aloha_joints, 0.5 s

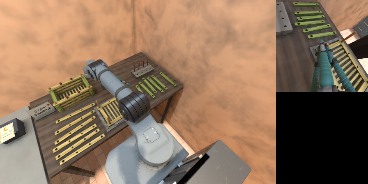R joints 6 -10 85 52 -72 103 57, 551 -180 86, -46 -68 -58, -70 -12 70, 18. Torso joints 856. Base. Camera -1 125 861, 48 -35 -80, -59 -80 0
[0.104, -0.180, 1.485, 0.915, -1.259, 1.801, 0.988, 0.14, 0.856, 0.000, 0.000, 0.000]

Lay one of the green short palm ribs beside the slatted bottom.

[0.101, -0.178, 1.488, 0.908, -1.260, 1.806, 0.983, 0.37, 0.856, 0.000, 0.000, 0.000]
